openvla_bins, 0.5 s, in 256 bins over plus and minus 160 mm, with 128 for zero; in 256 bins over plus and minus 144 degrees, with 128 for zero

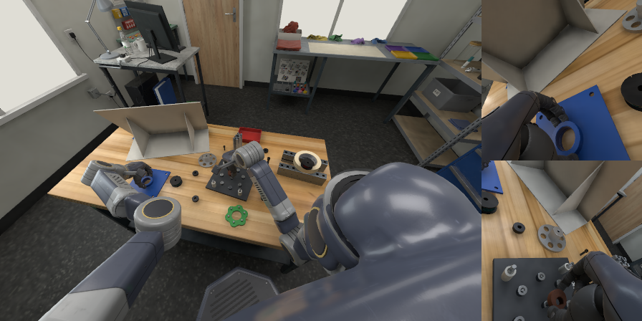R -43 47 707, 0 64 76, -50 -66 56, 13, tips 15 26 124, 15 64 126, 7 44 66, -10 40 58, -21 39 53. L -419 87 732, 0 64 76, 3 76 -64, 45, tips 15 -15 124, 24 -74 125, 7 -75 125, -10 -43 56, -22 -42 51. Base. Head -30 50. Camera 1438, 0 -65 -76

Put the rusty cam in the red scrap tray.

146 46 125 128 131 132 0 128 128 128 128 128 128 128 129 125 128 128 128 128 129 127 128 128 128 128 128 128 79 129 128 128 128 128 128 128 128 129 128 128 128 128 128 128 128 128 128 128 128
